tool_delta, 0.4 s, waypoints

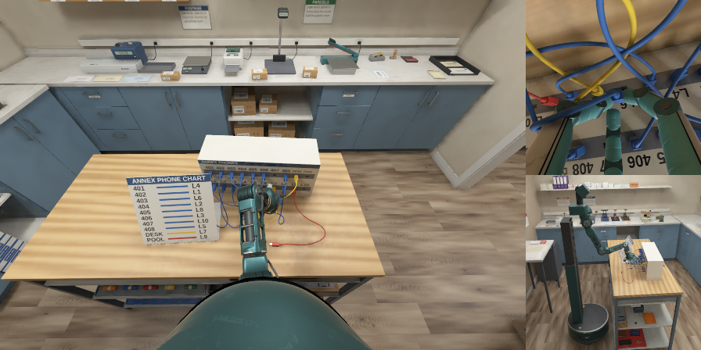R 17 724 501, 4 67 74, -71 -51 49, 14, tips 0 -9 153, 18 10 155, -14 8 153. Base. Head 0 50. Camera 828, 0 77 64, 100 0 0

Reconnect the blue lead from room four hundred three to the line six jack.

R507502520500500500487t500508496i487492494m500500500 B500500500
